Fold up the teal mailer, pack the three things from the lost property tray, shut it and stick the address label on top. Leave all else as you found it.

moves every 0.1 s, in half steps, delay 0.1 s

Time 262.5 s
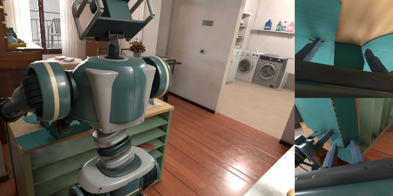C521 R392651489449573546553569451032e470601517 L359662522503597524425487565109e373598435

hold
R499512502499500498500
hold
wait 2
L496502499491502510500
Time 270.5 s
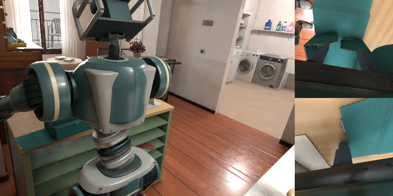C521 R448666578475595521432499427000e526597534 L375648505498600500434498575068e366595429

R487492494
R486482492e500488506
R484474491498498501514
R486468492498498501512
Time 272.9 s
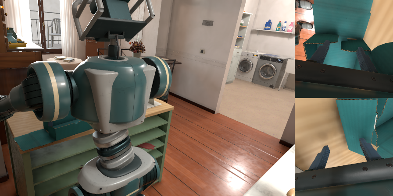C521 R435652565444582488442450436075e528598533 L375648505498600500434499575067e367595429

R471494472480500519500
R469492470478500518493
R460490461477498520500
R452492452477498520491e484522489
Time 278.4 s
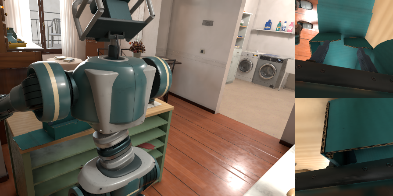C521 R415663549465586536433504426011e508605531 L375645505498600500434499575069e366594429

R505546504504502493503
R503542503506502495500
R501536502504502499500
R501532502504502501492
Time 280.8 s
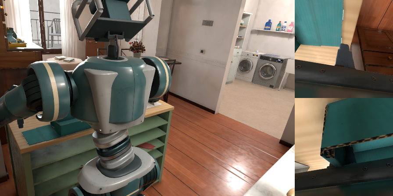C521 R424663556466587535427499432009e516603532 L346648485483596521421500439000e362603399

R501508502504500499500
hold
L500500500
L502506501
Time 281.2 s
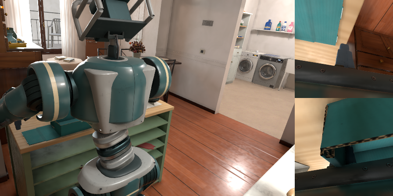C521 R424663556467587535427500432009e515603532 L345649484481596522427502432000e363605397

L503534503
L507564506
L507570504e513516506
L503558503
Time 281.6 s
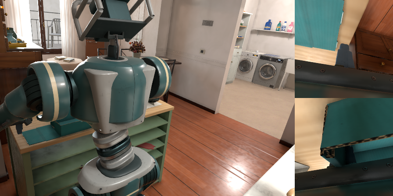C521 R424663556467588535427500432009e515603532 L346658484481596522427501432000e364607398

L501538502
L503528503
L505514506
L508508509
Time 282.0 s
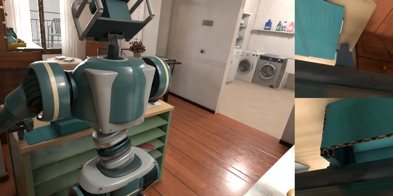C521 R424663556467587535427500432009e515602532 L346665485481596522427501432000e366609398

L511508512
L514506515501500498500
L514500515
L511492512
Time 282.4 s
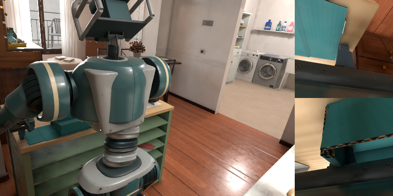C521 R424663556467587535427500432009e515602532 L347665486480596521427500431000e367609399

L507482506
L507474506501500498514
L507468506501500498512
L505462506501500498526
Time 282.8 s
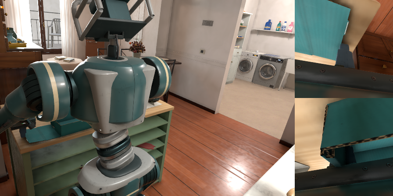C521 R424663556467588535427500432009e516602532 L347661486481596521427500431001e366609400

L510460509502502499500
L512462510502502499530
L513470512
L516478515503500497526
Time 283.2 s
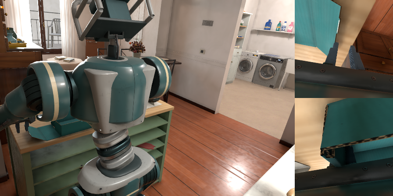C521 R425664557467588535427500432009e516602532 L348653487480596521427500431032e365607401

L523492520509500490500
L529510523516502482523
L532522526520502475500
L530514526523500473500
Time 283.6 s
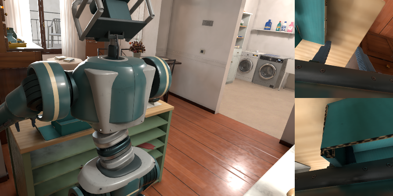C521 R425664557468588535427500432009e516602532 L352652490488595529427511432066e365607401

R496506499505500504500 L520506516516500482500
hold
hold
hold
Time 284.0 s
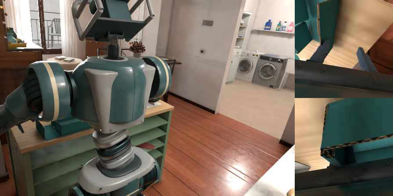C521 R425664557467588535427500432009e516602532 L355653493498593537430525434068e367609399

L508500509512500489507
L518496518521500477500
L521492521524500474500
L524488524522500475500
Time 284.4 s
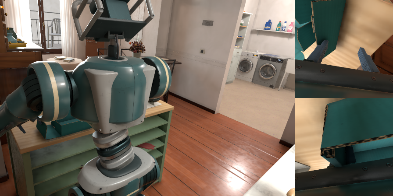C521 R425664557467588535427500432009e516602532 L357653495508588546433539437075e367611397

L524490526521500477500
L526490526521500477496
L527490527521500479500
L531490530519500479492e512512502
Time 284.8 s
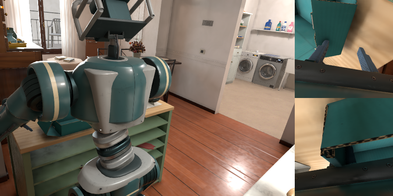C521 R425664557467588535427500432009e516602532 L362651500522578559441559445070e370613395

L542490540520500477500
L552492549521500477491
L552502549515498484500
L546514543509498490491
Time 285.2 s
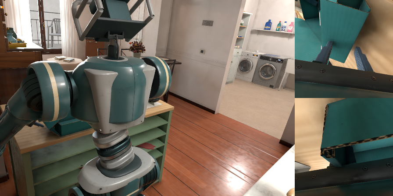C521 R425664557467588535427500432009e516602532 L372649509533564570452575454054e374617398

L538516534498500501500
L533514529488502513500
L527512523477500527497
L520514518471498533500
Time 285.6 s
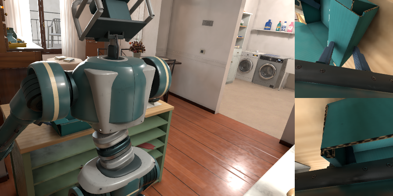C521 R425664557467588535427500432009e516602532 L379651515530567568449571452044e377619404

L511514514468496538500
L503514509468496543495
L500514508468498545500
L498514508470498543490
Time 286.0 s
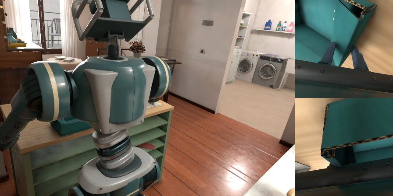C521 R425664557468588535426500432009e516602532 L381653517506586551434542438040e377616414

L494514507473498540490
L496512505476500537490
L493510504483500530500
L493508504490500520490
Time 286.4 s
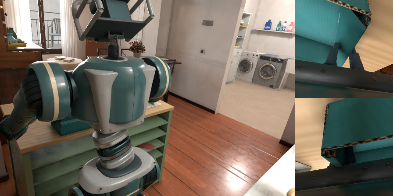C521 R425664557468588535426500433009e515602532 L380654518480592533427508432026e379612426

L487510500497500511490
L486512498502500507490
L481514494503498505490
L479518492501498502490
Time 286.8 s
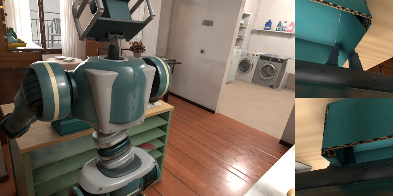C521 R425664557468588535425500433009e515603532 L379654518473591532426502433021e380611428

L479522492499498502490
L483524493498498501491
L488526492498498506493
L490530491500498508500
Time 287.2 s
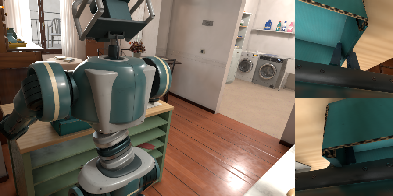C521 R425664557468588536425500433009e515603532 L378655517473591533426502433012e379612426

L490534491499498510495
L493538489497498511500
L493542489493496510500
L493546488491496508500
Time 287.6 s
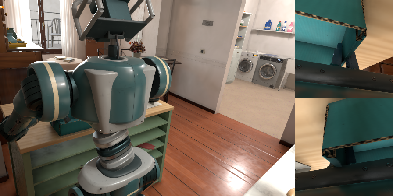C521 R425664557468588535426500433009e515603532 L377657517467588535426499433010e379613425

L495546490e507502506
L494548492493496504504
L494548492
L496548493
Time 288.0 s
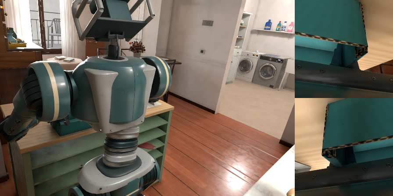C521 R425664556468588535426500433009e515602532 L377661516467588534425498434011e380613425

L494548492493494504500
L494548492494494505514
L494546492494496505503
L493540494
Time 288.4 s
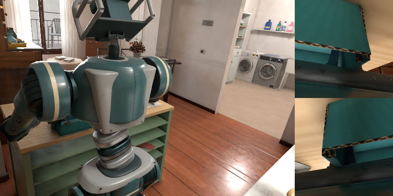C521 R425664556468588535426500433009e515602532 L377663516467589532426497433024e381613426

L493536496500496506500
L493528496503496505493
L494518498506496502500
L496506499509496498500
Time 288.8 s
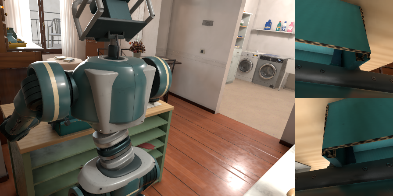C521 R425664556468588535426500433009e515603532 L377663516469590531426498433011e381613426

L496504499508498500500
L494504498507500504496
hold
L494506498503500503504
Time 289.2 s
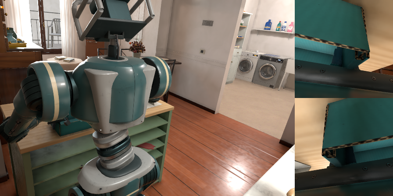C521 R425663556467587536426500433009e516603532 L378663516471589534427502432010e380614424

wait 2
R500514500505496497500
R499520502511496493500
R501528502511496493500
R501534502509498492500
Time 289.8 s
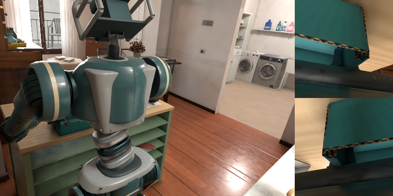C521 R425663557468587537427503432010e515603532 L378663516471589534427502432010e380614424

R503538503
R503540503509502497514 L493506502505500506500
R503540503509502497505
hold
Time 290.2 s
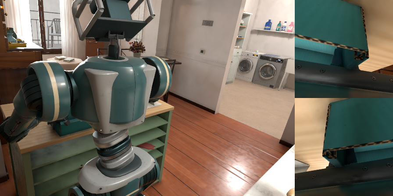C521 R425664557469588537428504431016e514603532 L378663516471590533427502432010e380614425

hold
hold
hold
hold
R501534502
